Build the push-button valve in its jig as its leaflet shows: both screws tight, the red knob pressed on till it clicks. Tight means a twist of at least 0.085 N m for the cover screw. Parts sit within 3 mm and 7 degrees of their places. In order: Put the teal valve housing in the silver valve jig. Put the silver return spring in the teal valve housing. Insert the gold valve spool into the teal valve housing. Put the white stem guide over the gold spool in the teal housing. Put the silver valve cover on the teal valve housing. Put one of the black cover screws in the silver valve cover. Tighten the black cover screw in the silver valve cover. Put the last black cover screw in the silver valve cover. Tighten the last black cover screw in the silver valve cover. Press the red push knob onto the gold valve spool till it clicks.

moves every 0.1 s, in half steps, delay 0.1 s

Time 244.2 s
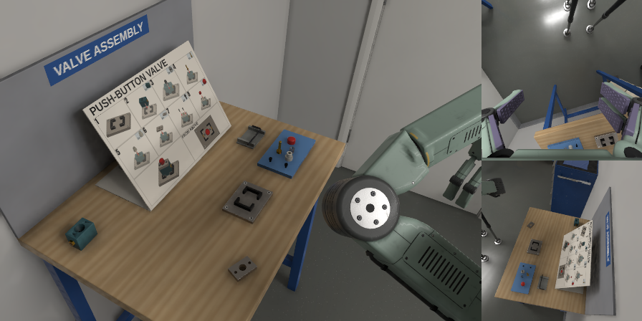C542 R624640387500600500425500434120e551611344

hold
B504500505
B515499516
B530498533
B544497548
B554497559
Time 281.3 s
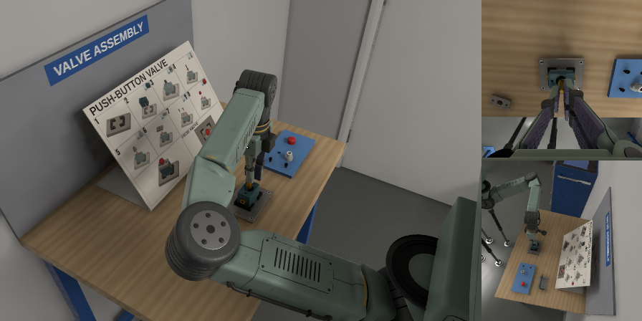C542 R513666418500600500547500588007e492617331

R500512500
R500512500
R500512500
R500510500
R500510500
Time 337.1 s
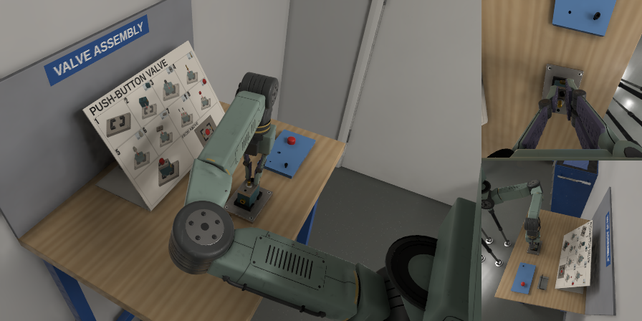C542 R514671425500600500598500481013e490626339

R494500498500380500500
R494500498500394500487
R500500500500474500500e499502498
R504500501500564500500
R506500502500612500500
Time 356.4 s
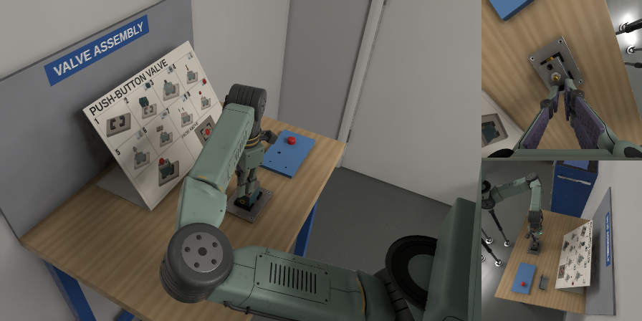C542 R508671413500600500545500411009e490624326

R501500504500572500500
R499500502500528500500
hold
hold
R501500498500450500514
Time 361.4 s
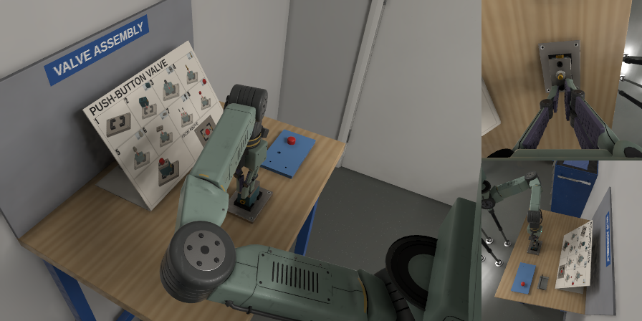C542 R508671413500600500578500438010e490622325

R498500508500620500500e495520511
R498500508500614500500e500500506
R501500504500572500500e502492501
R499500502500528500500
hold
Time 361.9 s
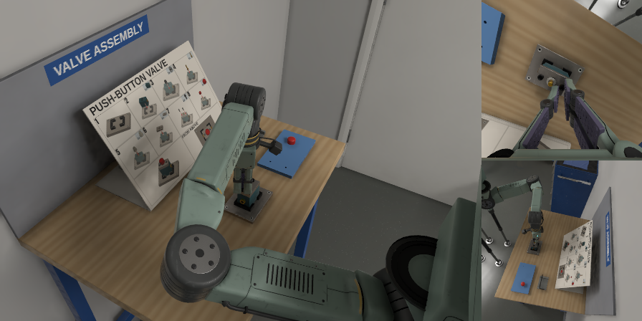C542 R508671414500600500494500400009e489625327

hold
R501500498500450500514
R502500494500402500504
R502498494500380500500
R504498493500378500500
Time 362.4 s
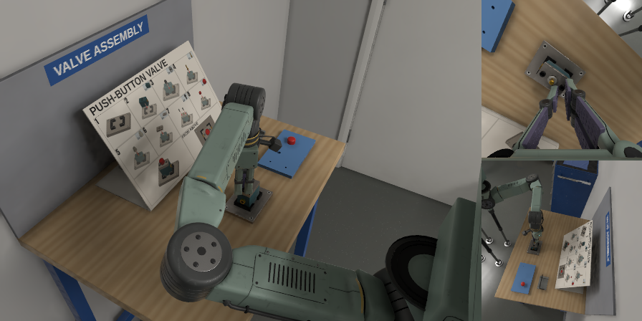C542 R508672414500600500524500403013e490623326

R504500495500378500500
R505500497500396500487e501496496
R500500500500474500500
R498500501500564500500
R494500505500612500500
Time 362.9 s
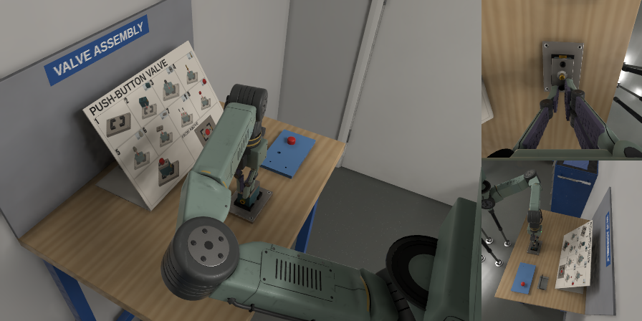C542 R509671413500600500588500452010e491619324

R496500505500620500500
R498500508500622500500
R498500506500608500514e498508506
R499500502500522500504e507474492
R501500496500434500500
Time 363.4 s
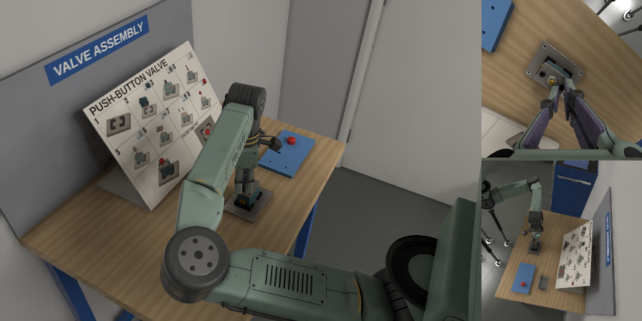C542 R508671414500600500505500400009e489626327

R502500494500388500500
R504500495500382500500
R504500495500380500500e507480492
R504500495500394500487e502496494
R501500498500474500500
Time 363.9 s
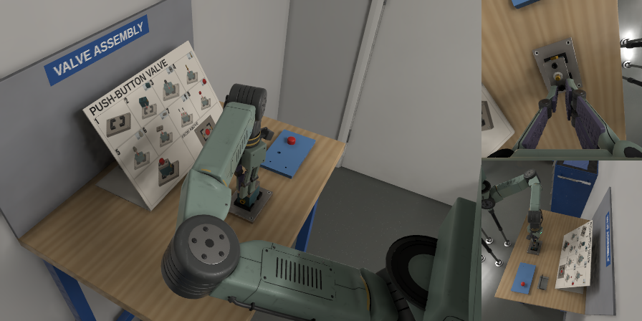C542 R508671413500600500578500437013e492617324

R498500501500564500500
R496500505500610500500
R496500505500622500500
R498500508500620500500
R498500506500606500514e495520511
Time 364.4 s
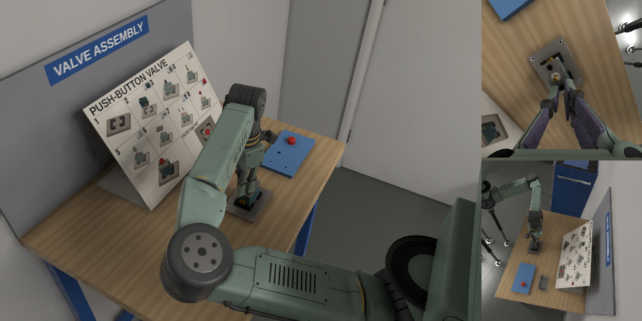C542 R508671413500600500544500410009e490624326

R499500502500526500504
R501500496500436500500
R502500494500386500500e513456485
R504500495500376500500
R506500495500380500500
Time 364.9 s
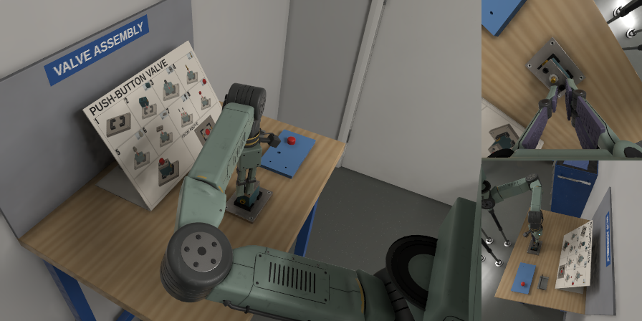C542 R508671413500600500554500416013e491619325

R506500495502396501487e502494492
R501500498502476501500
R497500503500564500500e485544508
R494500505498612499500
R496500505500620500500
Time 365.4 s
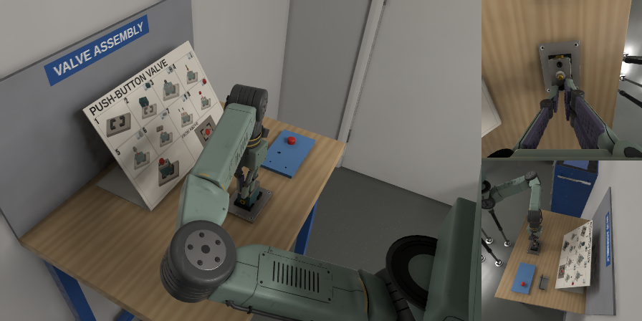C542 R508671413500600500578500437009e490621325

R496502507500622500500e495520511
R498502506500608500514e501498504
R499500502500524500504
R501502496500434500500
R502502494500388500500
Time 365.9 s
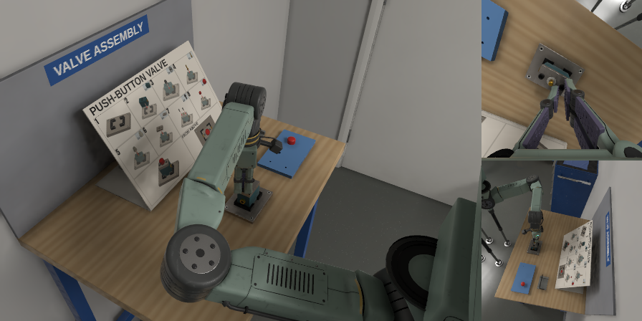C542 R508671414500600500507500400012e490625327

R504500493500378500500
R504498495500380500500
R503500497500394500488e504490495
R500500500500474500500
R497502503500564500500
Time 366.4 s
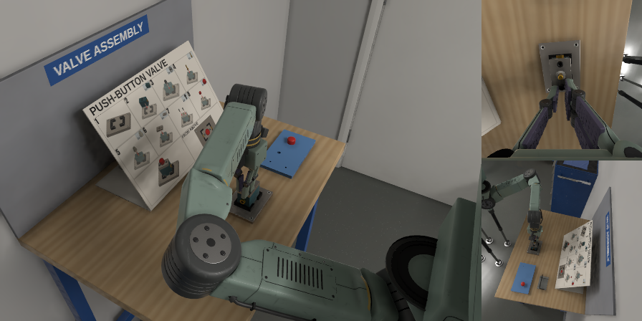C542 R508671413500600500588500453009e492617324

R496502505500612500500
R496502505500622500500
R498502508501626498500
R500502506500616500500e498508508
R501500504500574500500
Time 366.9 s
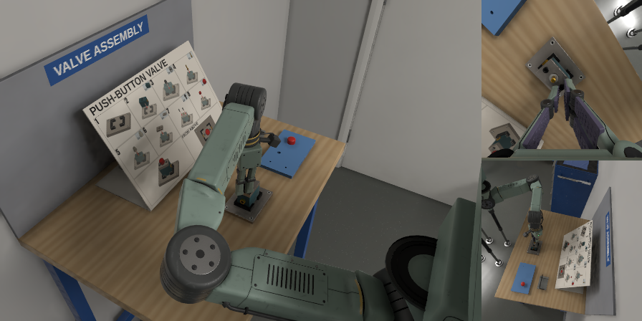C542 R508671414500600500524500403008e489626327

R501500502500530500500
hold
hold
R501502498500452500514
R502502494500404500505
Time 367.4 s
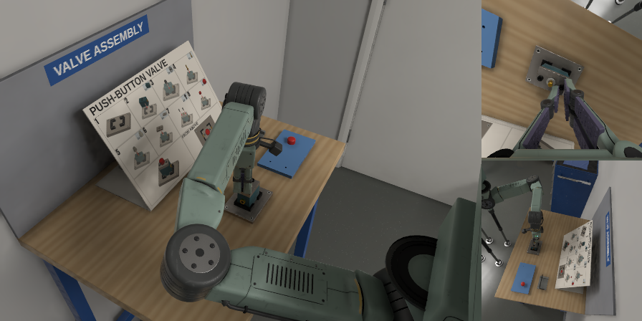C542 R508671414500600500492500400008e489625327

R502502494500380500500
R502500494500380500500e515454484
R504498495500380500500e512468489
R504498495502394501487e502494492
R502500501502474501500
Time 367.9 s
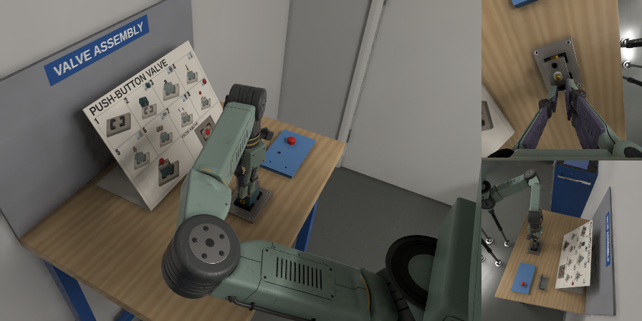C542 R508671413500600499578500437013e492617324

R497502503500564500500
R494502505500610500500
R496502505500622500500
R496502507500626500500
R498502506500606500515e494524513
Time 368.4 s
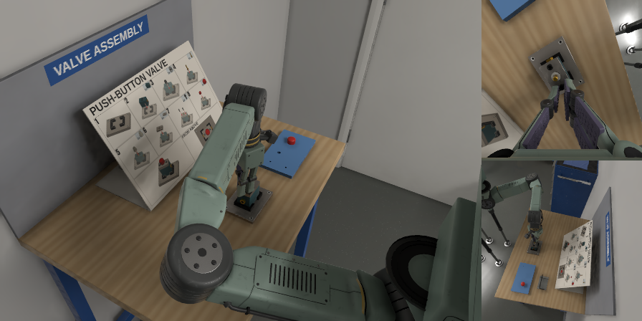C542 R508671413500600500545500410008e490624326

R499502502500526500504e502492501
R501502498500438500500
R502500494500390500500
R504498493500380500500
R504500495500378500500
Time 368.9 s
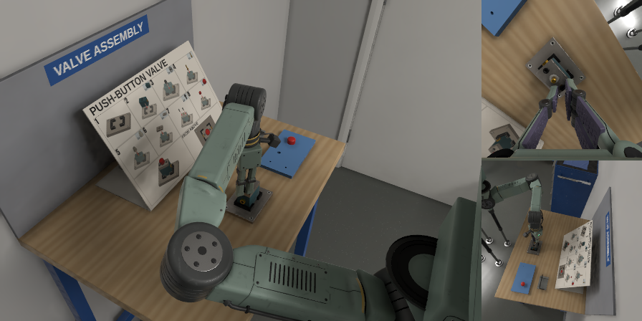C542 R508671414500600500544500410012e490622326

R503500497500396500488e504490495
R501500498500476500500e491526502
R497500503500564500500
R496500505500612500500
R496500505500622500500
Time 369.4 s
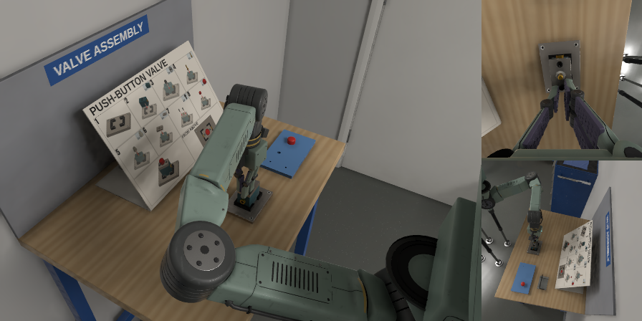C542 R508671413500600500578500437008e490622325

R498500508500624500500e493524508
R498500506500604500514e501498504
R499500502500522500504
R501502496500436500500
R502502494500390500500
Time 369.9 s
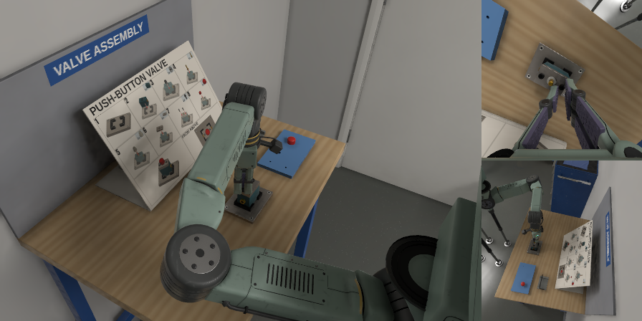C542 R508671414500600500507500400012e490625327

R504498495500380500500
R504498495500376500500
R504500495502396501488e502492492
R501500498502476501500
R497502503501564498500
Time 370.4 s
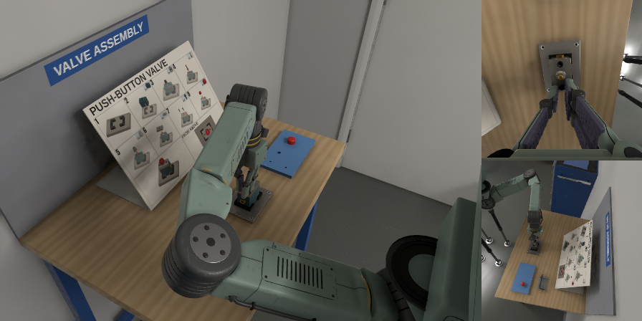C542 R508671413500600500588500452009e492617324

R496502505498612499500
R496502505500620500500
R498502508500620500500
R500502506500608500514e498508506
R501500502500524500505e507476496
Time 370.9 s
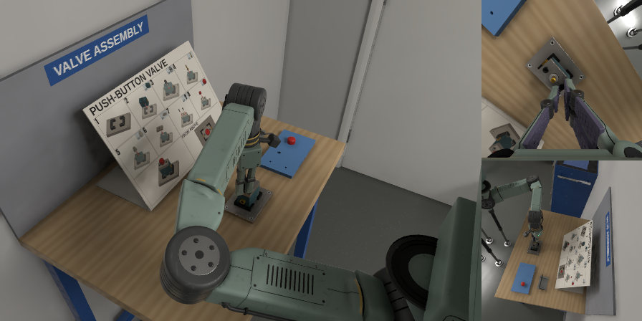C542 R508671414500600500524500403008e489626327

R501502496500438500500
R502500494500390500500
R504500495501380498500
R504500495500380500500e509472490
R504500495500394500487e502494494
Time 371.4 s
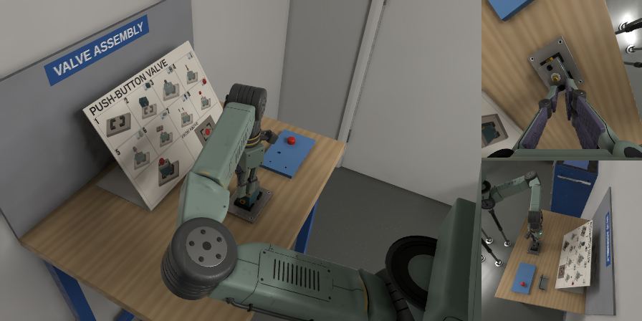C542 R508671413500600500563500422013e492619325

R501500498500478500500
R497500503500564500500
R496500505500612500500
R496500505500622500500
R498500508500622500500
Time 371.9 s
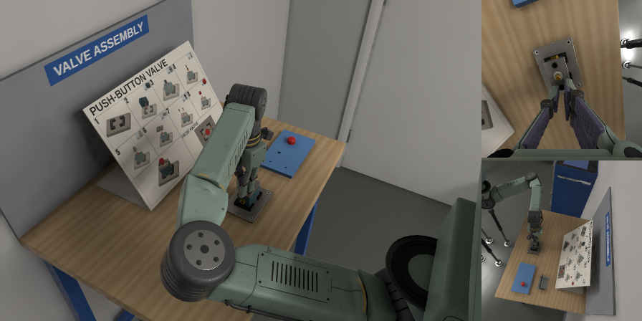C542 R508671413500600500563500422008e490622325

R498500506500612500500e498508508
R499500504501574498500e502490499
R499500502
R500500500500504500500
hold
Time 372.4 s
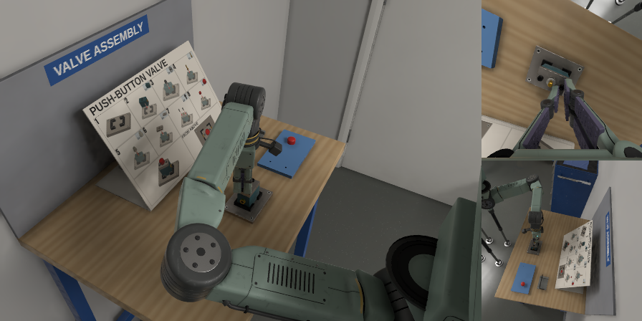C542 R508671414500600500491500400008e490625327

R500500500500492500514
R501500498500452500505
R502500494500406500500
R502500492500384500500
R502500494500378500500
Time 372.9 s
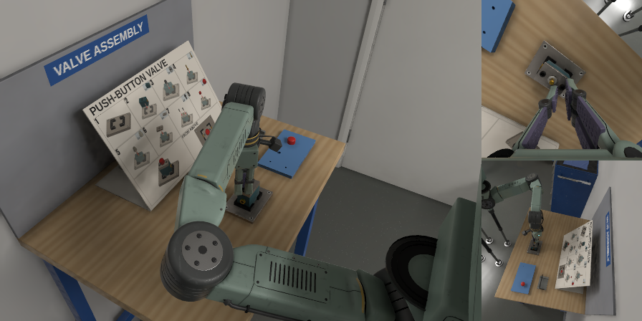C542 R508671414500600500524500403013e490622326

R504500495500378500500e508478494
R505500497500394500487e501496496
R502500501500476500500
R498500501500564500500
R494500505500612500500
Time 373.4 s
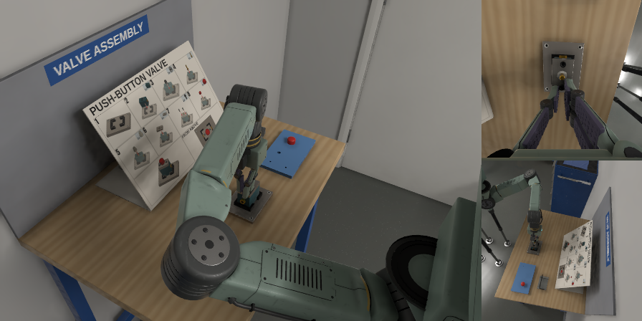C542 R509671413500600500588500452009e492618324

R496500505500622500500
R498500506500624500500
R498500506500606500514
R499500502500526500504
R501502496500436500500
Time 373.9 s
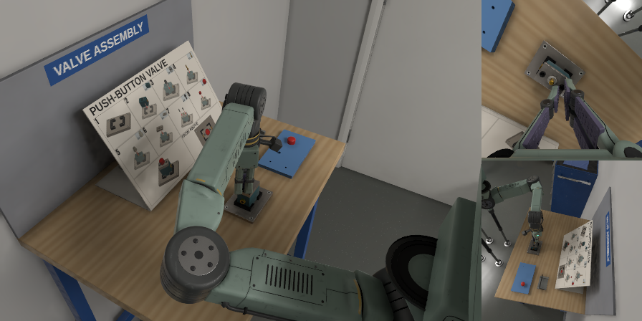C542 R508671414500600500506500400010e489627327

R502500494500390500500
R504500495500378500500
R504500495500376500500
R504500495500394500488
R501498498500476500500
